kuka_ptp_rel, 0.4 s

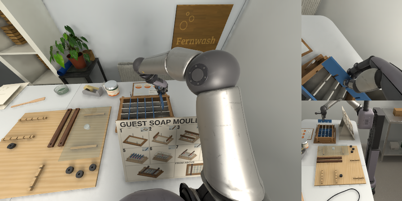R joints 135 -1 29 77 128 86 -48, 533 -103 163, 0 0 -100, -3 -100 0, 0, tips 12 34 104, 20 45 105, 5 46 105, -9 37 47. Torso joints 843. Base. Head -6 49. Camera 129 -9 563, 66 -6 -75, -10 -100 0

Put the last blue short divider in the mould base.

PTP_REL {A1 -2.77, A2 -0.50, A3 -0.36, A4 1.28, A5 -1.09, A6 -2.94, A7 2.96}
